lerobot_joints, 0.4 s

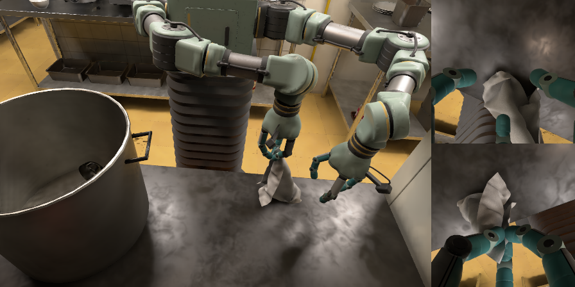R joints 97 -20 -94 61 -115 106 10, 453 210 176, 1 0 -100, -79 -61 0, 1, tips 0 -6 147, 7 6 147, -8 7 147. L joints 96 57 -101 89 -107 96 -20, 514 351 134, -3 -17 -99, 93 -36 3, 66, tips 0 41 146, 36 -20 146, -35 -20 146. Torso joints 446. Camera 960 82 693, -72 -4 -70, -9 100 3
{"right_j1.pos": 97.4, "right_j2.pos": -20.2, "right_j3.pos": -94.2, "right_j4.pos": 60.6, "right_j5.pos": -114.6, "right_j6.pos": 105.7, "right_j7.pos": 9.5, "right_grip.pos": 1, "right_thumb_x.pos": 0.0, "right_thumb_y.pos": -5.9, "right_thumb_z.pos": 147.2, "right_index_x.pos": 7.4, "right_index_y.pos": 5.6, "right_index_z.pos": 147.1, "right_middle_x.pos": -7.9, "right_middle_y.pos": 6.9, "right_middle_z.pos": 147.0, "left_j1.pos": 95.8, "left_j2.pos": 56.7, "left_j3.pos": -101.0, "left_j4.pos": 88.7, "left_j5.pos": -106.8, "left_j6.pos": 96.5, "left_j7.pos": -20.0, "left_grip.pos": 46, "left_thumb_x.pos": 0.0, "left_thumb_y.pos": 41.2, "left_thumb_z.pos": 146.4, "left_index_x.pos": 35.5, "left_index_y.pos": -20.4, "left_index_z.pos": 146.3, "left_middle_x.pos": -35.0, "left_middle_y.pos": -20.1, "left_middle_z.pos": 146.2, "t1.pos": 446.3}

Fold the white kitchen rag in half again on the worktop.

{"right_j1.pos": 105.9, "right_j2.pos": -15.8, "right_j3.pos": -92.6, "right_j4.pos": 61.9, "right_j5.pos": -109.4, "right_j6.pos": 110.6, "right_j7.pos": -6.9, "right_grip.pos": 31, "right_thumb_x.pos": 0.0, "right_thumb_y.pos": 25.6, "right_thumb_z.pos": 123.8, "right_index_x.pos": -28.0, "right_index_y.pos": -16.5, "right_index_z.pos": 112.4, "right_middle_x.pos": 27.5, "right_middle_y.pos": -16.2, "right_middle_z.pos": 113.0, "left_j1.pos": 91.5, "left_j2.pos": 59.5, "left_j3.pos": -94.6, "left_j4.pos": 85.6, "left_j5.pos": -95.8, "left_j6.pos": 94.2, "left_j7.pos": -14.7, "left_grip.pos": 47, "left_thumb_x.pos": 0.0, "left_thumb_y.pos": 40.7, "left_thumb_z.pos": 146.2, "left_index_x.pos": 35.3, "left_index_y.pos": -20.5, "left_index_z.pos": 146.3, "left_middle_x.pos": -34.6, "left_middle_y.pos": -19.7, "left_middle_z.pos": 146.5, "t1.pos": 446.4}
